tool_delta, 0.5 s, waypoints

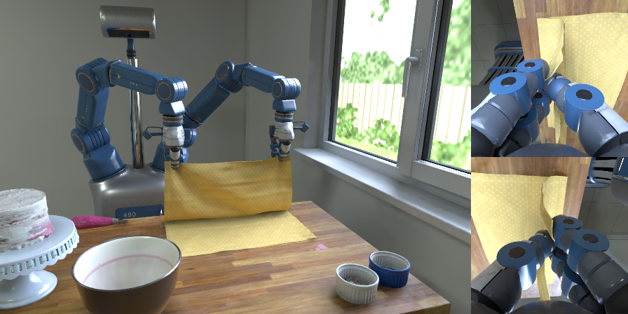R -185 252 989, -2 100 9, -26 -9 96, 0, tips 0 -5 116, 17 9 120, -17 10 120. L 155 251 1096, -2 100 8, 26 9 -96, 0, tips 0 5 116, 17 -9 120, -17 -7 119. Camera 469, 0 23 97, 100 -1 0

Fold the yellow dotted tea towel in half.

R500483510495501500501t500505497i498496498m502495498 L501516510505500499500t500495497i499504498m502502499
